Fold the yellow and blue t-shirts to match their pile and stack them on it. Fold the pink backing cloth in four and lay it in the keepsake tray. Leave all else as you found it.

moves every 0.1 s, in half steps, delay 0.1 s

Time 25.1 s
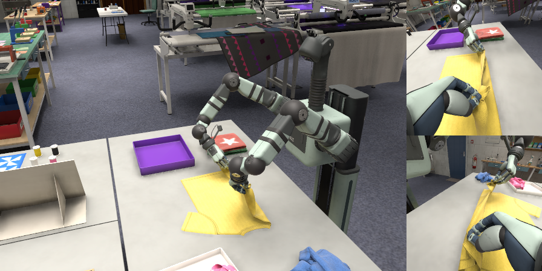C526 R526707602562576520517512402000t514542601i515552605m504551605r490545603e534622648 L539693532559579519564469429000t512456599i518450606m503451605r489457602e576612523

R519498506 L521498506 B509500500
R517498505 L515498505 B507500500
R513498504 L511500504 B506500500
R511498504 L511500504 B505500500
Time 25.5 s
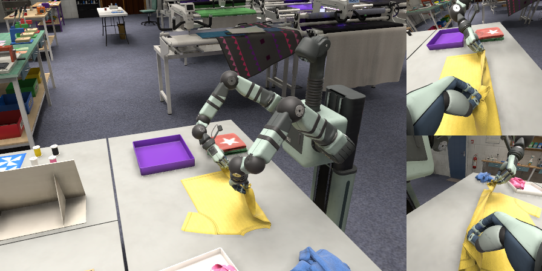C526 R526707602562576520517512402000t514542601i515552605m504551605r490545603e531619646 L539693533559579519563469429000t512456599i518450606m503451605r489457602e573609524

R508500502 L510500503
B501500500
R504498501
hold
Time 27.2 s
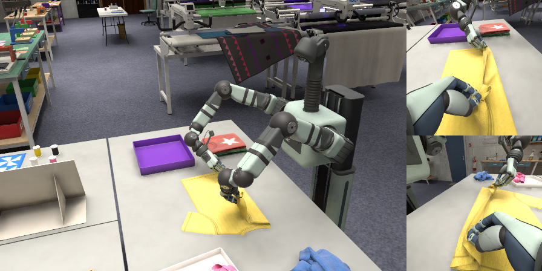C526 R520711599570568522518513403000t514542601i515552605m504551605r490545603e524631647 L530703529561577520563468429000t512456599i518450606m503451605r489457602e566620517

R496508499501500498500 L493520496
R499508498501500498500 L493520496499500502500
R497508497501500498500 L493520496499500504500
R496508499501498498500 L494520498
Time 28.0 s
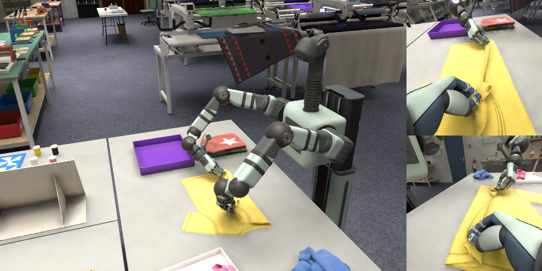C526 R518715598573564524519514403000t514542601i515552605m504551605r490545603e522638646 L526712527559578519563469429000t512456599i518450606m503451605r489457602e563628515

hold
hold
L504500501
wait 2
R500500500
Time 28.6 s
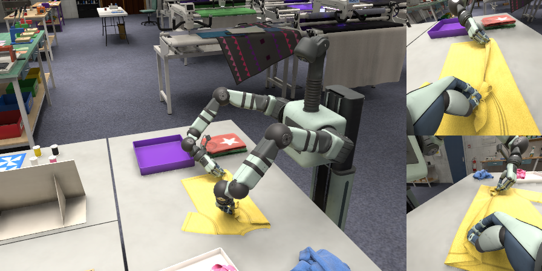C526 R518715598573564524519514403000t514542601i515552605m504551605r490545603e522639647 L526713527559579519564469429000t512456599i518450606m503451605r489457602e562630515

L501500498
hold
L502498501
hold
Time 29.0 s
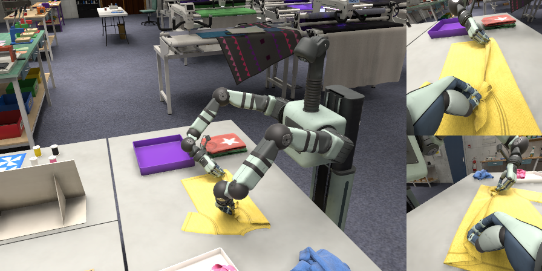C526 R518716598573564524519514403000t514542601i515552605m504551605r490545603e522640646 L525714527559579519564469429000t512456599i518450606m503451605r489457602e562630515

hold
hold
R508488502 L510484503501500498500
R511480505 L519468506501500496500
R515478507 L524462510501500496500
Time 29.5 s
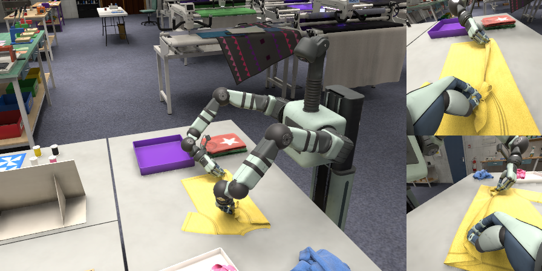C526 R518715598573564524519514403000t514542601i515552605m504551605r490545603e522639647 L526712527559578519563469429000t512456599i518450606m503451605r489457602e563629515

R515480507 L524464510501500496500
R513480506 L524468510501500496500
R515482507 L524470510502500494500
R515486507 L524474510
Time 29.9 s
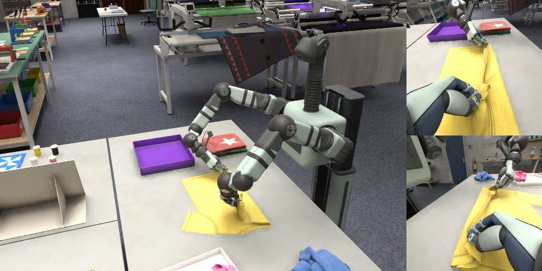C526 R521710600573564524519514403000t514542601i515552605m504551605r490545603e524634648 L531705529562576520563468429000t512456599i518450606m503451605r489457602e566622517

R517492507 L526476510501500496500
R519496506 L530478511502500494500
R521496506501500498500 L534480512502500494500
R523498507 L538482514502500494500
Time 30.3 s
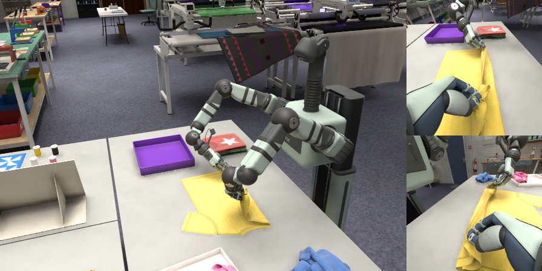C526 R524709601573564524519514403000t514542601i515552605m504551605r490545603e525630648 L536699531564574521561466429000t512456599i518450606m503451605r489457602e568616519

R525498508501500498500 L540482514502502494500
R527498506 L541482515502502494500
R525498508501500498500 L540484514502500494500
R523498507 L536486511502500494500
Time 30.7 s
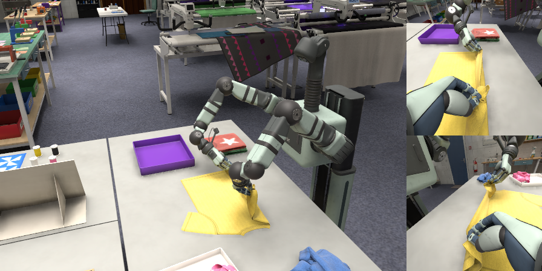C526 R529708603574563524519514403000t514542601i515552605m504551605r490545603e526627648 L544696534567571521560465428000t512456599i518450606m503451605r489457602e571611523

R519498506501500498500 L531490507502500494500
R515498505 L524494505502500494500
R510500503 L514496502502500494500
R502502501501500498500 L502500499502500492500
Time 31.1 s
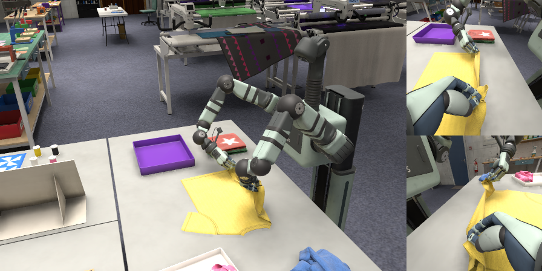C526 R533708604575562524519514403000t514542601i515552605m504551605r490545603e527625648 L551693536570568522558463427000t512456599i518450606m503451605r489457602e573608525

R496502499501500496500 L493504496502500492500t505481488
R490502497501500496500 L485510495502500492500
R488504498501500496500 L479514494502500492500
R486504498 L476518490503500490500e487542454
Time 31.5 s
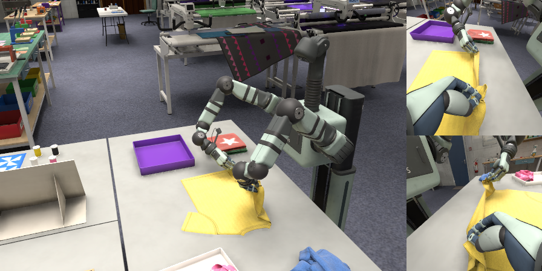C526 R532709604576560524520514403000t514542601i515552605m504551605r490545603e526627649 L549694536574563523556461427000t512455599i518450606m503451605r489457602e572611521

R487504496501500498500 L474520490503500490500e487548452
R487504494501500496500 L474520490502500492500e488550459
R489504496 L477522493502500492500i499522490
R490504497501500498500 L481520494502500494500
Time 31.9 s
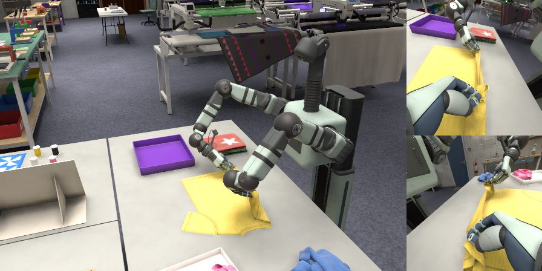C526 R528710603578558525520515403000t514542601i515552605m504551605r490545603e524631649 L543698534578557524553459426000t512455599i518450606m503451605r489457602e569620512

R492506498 L485518495502500494500
R494506498501500498500 L487518496502500494500i499522490
R494506498 L487520496501500496500
R494506498501500498500 L485520495501500496500
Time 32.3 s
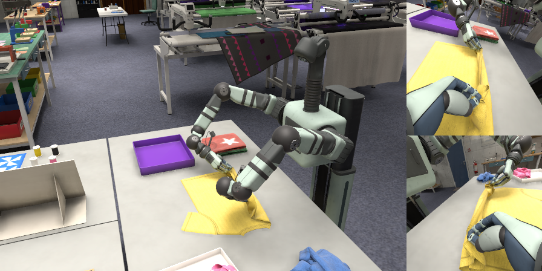C526 R526711602579556525520515403000t514542601i515552605m504551605r490545603e523635649 L539703532581553525551458425000t512455599i518450606m503451605r489457602e567630507

R495508496 L487520496502500494500
R495508496501500498500 L489520496502500494500
R496506499 L489520496501500496500t505481488
R498508501501498498500 L489522496501500496500m501512494
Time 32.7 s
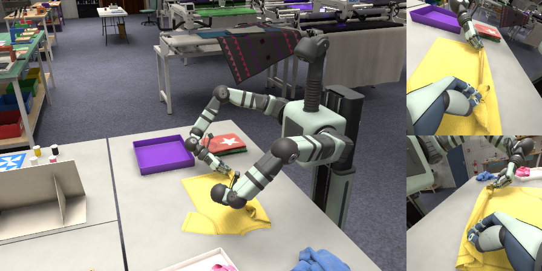C526 R524713601579555525520515403000t514542601i515552605m504551605r490545603e522639649 L535707531583550526549456425000t512455599i518450606m503451606r489457602e566639503

R498506499 L491520495501500496500
R500504500 L497512497501498496500
hold
Lr500501500
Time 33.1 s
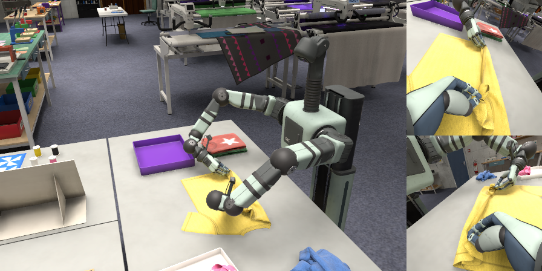C526 R523714601580554526521515403000t514542601i515552605m504551605r490545603e522641649 L533712530584547527548456425000t512455599i518449606m502451606r489457602e565647501

hold
hold
hold
R500498500 L492498498
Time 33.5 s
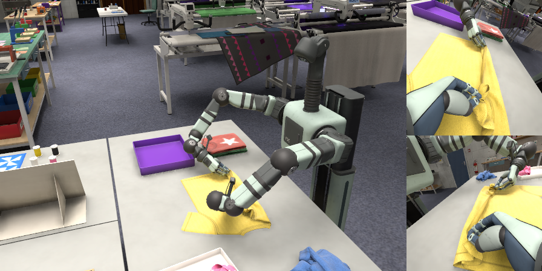C526 R523714601580554526521515403000t514542601i515552605m504551605r490545603e522641649 L533712530584546527549456425000t512455599i518449606m502451606r489458602e565647501

R498496499 L481498492
R498496501 L482500490
L486500491
R499498502t502514492i502482493m500491496r500501500 L493498496t504488494i498518493m502509496r500498500
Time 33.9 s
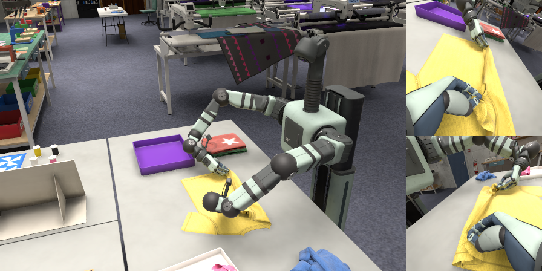C526 R523714601580554526521515403000t514542601i515552605m504551605r490545603e521641649 L529712528584546527549456425000t512455599i518449606m502451606r489458602e565651500

Rt500499500i502491497m500496498r500504500 L499496498t502503501i499509497m502504498r500495500
R501500504t499484504i502502500m499503500r500509500 L501498498t501517505i500499499m502497499r500490500
R501500504t498486504i500499500m499500500r500505500 L501500498t502515505i501503499m502501499r500495500
R499498504t498483503i500504500m499504500r500506500 L501500498t501519505i500499499m501498499r500495500
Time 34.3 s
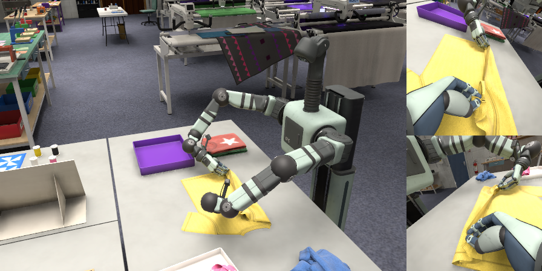C526 R522714601580554526521515403005t514534603i517551605m504552605r490551603e521642649 L528711527584546527549456425001t512463602i518449605m503449606r489451602e565653500

Rt499494501i500501500m500501500r500501500 L501500498t501509502i500499500m500499500
R499498502t500495500i500505500m500504500r500504500 L501498498t500506500i500494500m500495499r500495500
R498496501499500502500t500501500i500502500m500501500r500501500 L501498498499502504500t500500499i500497500m500498499r500498500
R494492498496500511500t500497500i500504500m500504500r500505500 L494494498496502513500t500502500i499494500m500495500r500496500
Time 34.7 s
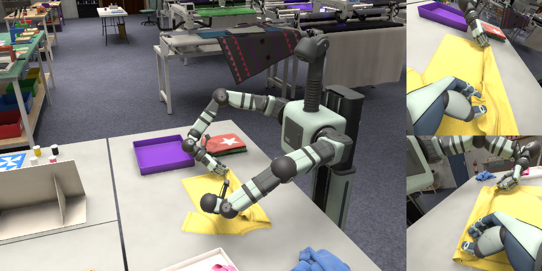C526 R521714602580554526521515403019t513523605i517555605m503555605r490555603e521642650 L527712527584547527549456425016t513476605i518447605m503446605r489447602e565654500

R490488497493500523500t500499500i500501500m500501500r500502500 L488488498493500523500
R481480492491500531500t500495500i500504500m500504500r500505499 L483480495491500529500t500505500i499493500m501493500r500495500
R472474489491500531500t500499500i500501500m500501500r500501499 L477474493491500531500t500502500i500496500m501496500r500498500
R462468486491500529500t500496500i500504500m500504500r500504500 L469468491491500531500t500505500i500494500m501494500r500495500
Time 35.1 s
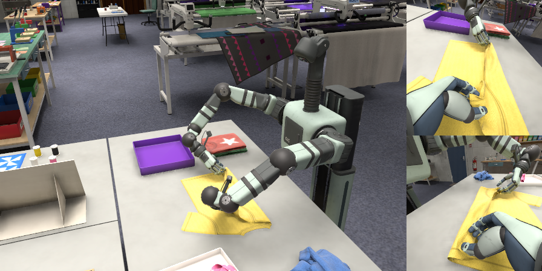C526 R517711600569569523519513403025t513521605i517558605m503558605r490559602e523634648 L523709525575562523556461427025t513478605i517440605m504440605r489442602e565647502

R454464486491500529500t500499500i500501500m500501500r500501500 L465466491491500529500t500503500m500497500r500497500e495478515
R450462485491500531500t500496500i500504500m500504500r500504500 L459462490491500531500t500506500i500494500m500495500r500495500
R452464485491500529500t500493500i500507500m500507500r500506500 L460464488491500529500t500508500i499491499m500492499r500493500
R471476491495500517500t500491500i500508500m500508500r500508500 L475476492495500517500t500508500i499490499m500491499r500492500
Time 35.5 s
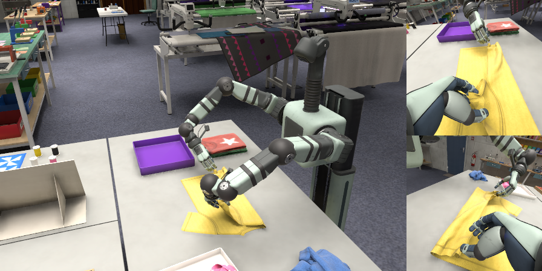C526 R506704597552584517516510402031t512518605i517561605m503561605r490562602e526626645 L514702522559579518564469429036t513483605i518434605m504434605r489438602e564639506

Ri500506500
hold
R502500501 Li500499500m501500500
Li500501501m500502500
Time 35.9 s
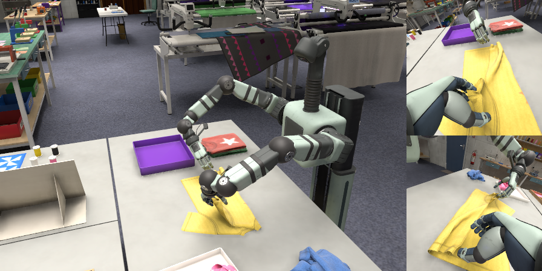C526 R503702596548586516516509402045t512510605i518568605m503568605r490569602e527625645 L511700522555582517565471430051t513490605i517426604m503426604r489431602e564638507

Li500502501m500503500
L506498502i500503501m500504501
Li500504501m501504501
L505498504
Li500503500m500503500
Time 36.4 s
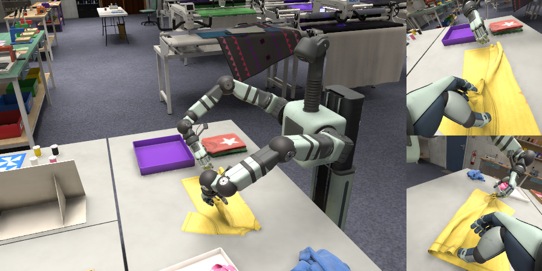C526 R503702596548586516516509402046t512510605i518568605m503568605r490569602e527625645 L512700522555582517565471430048t513490605i518429606m503429605r489431602e564638507

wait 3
Ri500501500
Rt500495501i499506501m500492498r500495499 Li499500500
Rt500488500i497514500m501476483r501478490
Rt500483499i496517499m502470467r501468473
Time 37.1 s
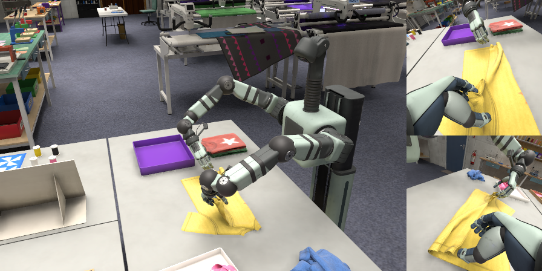C526 R503702596548586516516509402047t512509605i517570606m503566605r490568602e527625645 L512700522555582517565471430045t513490605i518432606m503432605r489431602e564637507

Rt500485498i496514498m502479463r502472462 Lm501500500
Rm501492478r501487466 Li500500499
hold
Rm500500496
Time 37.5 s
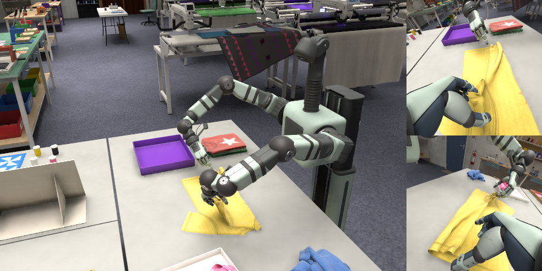C526 R503702596548586516516509402058t512491604i513588604m505536567r491533564e527625645 L512700522555582517565471430045t513490605i517432605m504432605r489431602e564637507

Rr500500497 Li500499500
hold
Rm500500499
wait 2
Li499499501
hold
Lm500500499
hold
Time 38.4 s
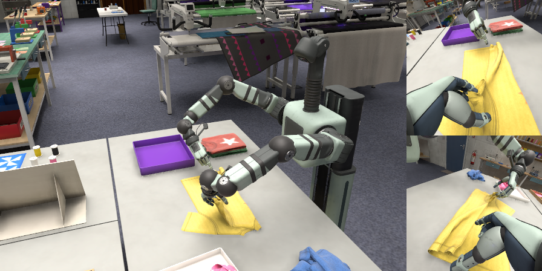C526 R503702596548586516516509402059t512490603i513587604m505537563r491533556e527625645 L512700522555582517565471430046t513490605i517431606m504431605r489431602e564637507

hold
R505500504502512507500t500502501i500499501
R506500506507526512500t500505501i500498501
R508500509508530515500 Li500500499
R510502509506528514500t500512502i500492502m500500499r500500499
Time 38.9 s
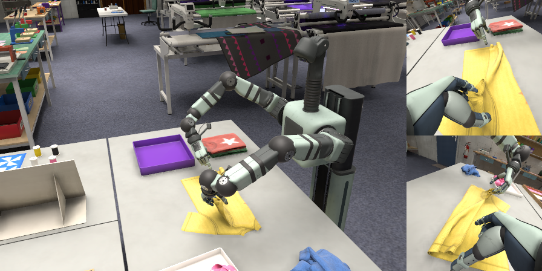C526 R503702596545589513503513401057t512492604i513586605m505537563r491533556e530620644 L512700522555582517565471430046t513490605i517431606m503431605r489431602e564637507

R508502509506528514500t500499500i500499500m500500499r500501500 Lm500501501
R508502509508528515500t501500500i500498500m501500500
R508504507508528515500t500499499i500501499m500500501 Li500501500
R508504507507528512500t500504500i500499499
